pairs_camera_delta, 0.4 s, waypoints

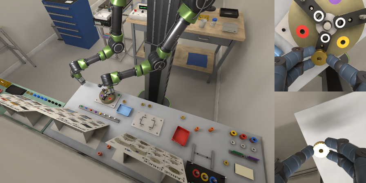R -506 -84 1183, 4 58 81, 82 45 -36, 16, tips 0 -18 145, 12 16 146, -12 16 146. L -208 -2 1078, 4 58 82, -30 -77 56, 16, tips 0 17 145, 12 -16 147, -12 -15 146. Base. Camera 1808, -4 -58 -81

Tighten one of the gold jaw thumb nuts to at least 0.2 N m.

R: position x=+0 y=+0 z=+0 grip=-15 thumb thumb_x=+0 thumb_y=+9 thumb_z=-3 index index_x=+0 index_y=-8 index_z=-3 middle middle_x=+0 middle_y=-9 middle_z=-3 | L: position x=+0 y=-1 z=-1 rotation rx=+1.0 ry=+12.2 rz=+16.8 grip=-15 thumb thumb_x=+0 thumb_y=-14 thumb_z=-6 index index_x=+0 index_y=+13 index_z=-5 middle middle_x=+0 middle_y=+10 middle_z=-4 | base forward=+0 left=+0 turn_left=+0.0
